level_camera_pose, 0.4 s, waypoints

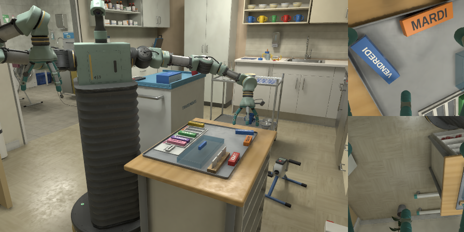R -488 192 967, 0 100 0, 93 0 37, 142, tips 0 -82 147, 71 41 147, -71 41 147. L 414 498 1378, -8 93 -35, -19 -36 -91, 134, tips 0 75 146, 65 -38 146, -65 -38 147. Base. Camera 584, 0 31 95, 100 0 0
R378548492500600500593500537142t500500500i500500500m500500500 L603624594492593465481464409134t500500500i500500500m500500500 B500500500

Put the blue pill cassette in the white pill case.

L608625597493593465482464408134
